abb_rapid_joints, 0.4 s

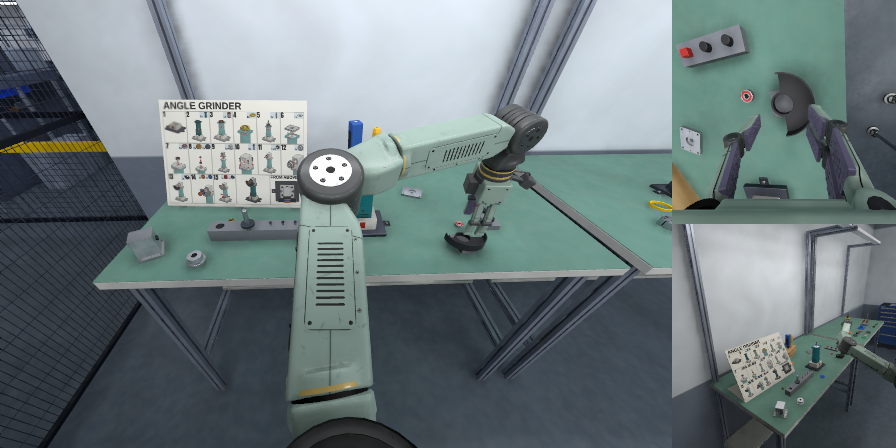R joints -18 111 87 81 78 87 25, 784 -260 97, 20 -7 -98, -98 -1 -20, 60. Torso joints 621. Base. Head 9 39. Camera 240 12 482, 77 12 -63, 15 -99 0
MoveAbsJ [-17.6,110.8,87.2,81.1,78.3,87.3,25.1], vmax, fine, tool0;
g_MoveTo 59.5;
Set_torso [620.6];
Set_base [0.0,0.0,0.0];
Set_head [8.5,38.9];

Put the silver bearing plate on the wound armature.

MoveAbsJ [-17.4,110.6,87.2,80.6,78.0,87.5,25.4], vmax, fine, tool0;
Set_base [89.3,26.4,0.0];
